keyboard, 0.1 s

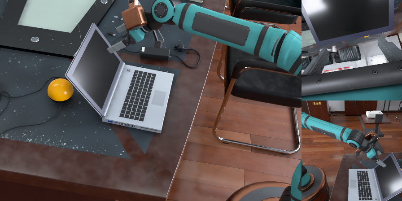R -59 786 1011, -73 66 14, -19 0 -98, 110. Camera 1065, 6 73 68, 100 -8 0

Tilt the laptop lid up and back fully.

> d5 r3 x1
